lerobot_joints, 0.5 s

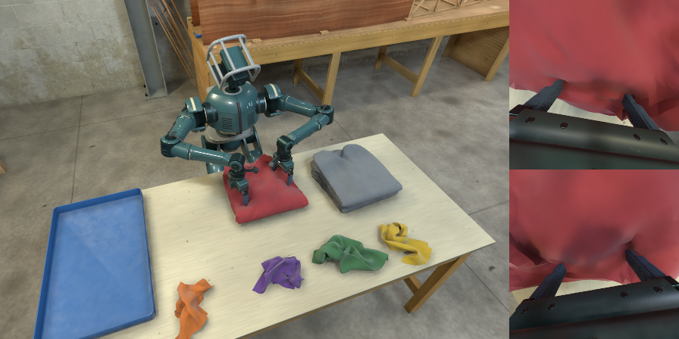R joints 102 30 -101 91 -80 85 -43, 490 -117 845, 0 -1 -100, 97 24 0, 109. L joints 98 37 -96 106 -84 87 -8, 435 126 838, -1 0 -100, -97 -24 1, 109. Torso joints 250. Base. Camera 1411 -357 1938, -67 23 -70, 33 95 0
{"right_j1.pos": 101.5, "right_j2.pos": 29.6, "right_j3.pos": -101.0, "right_j4.pos": 91.3, "right_j5.pos": -80.4, "right_j6.pos": 85.0, "right_j7.pos": -43.3, "right_grip.pos": 99, "left_j1.pos": 97.7, "left_j2.pos": 36.6, "left_j3.pos": -95.7, "left_j4.pos": 105.5, "left_j5.pos": -83.8, "left_j6.pos": 87.4, "left_j7.pos": -7.7, "left_grip.pos": 99, "t1.pos": 250.4, "forward.pos": 0.0, "left.pos": 0.0, "turn_left.pos": 0.0}

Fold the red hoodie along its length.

{"right_j1.pos": 101.3, "right_j2.pos": 29.6, "right_j3.pos": -101.1, "right_j4.pos": 91.5, "right_j5.pos": -80.4, "right_j6.pos": 84.9, "right_j7.pos": -43.1, "right_grip.pos": 100, "left_j1.pos": 97.5, "left_j2.pos": 36.6, "left_j3.pos": -95.9, "left_j4.pos": 105.9, "left_j5.pos": -84.0, "left_j6.pos": 87.3, "left_j7.pos": -7.6, "left_grip.pos": 100, "t1.pos": 250.0, "forward.pos": -2.0, "left.pos": 0.0, "turn_left.pos": 0.0}
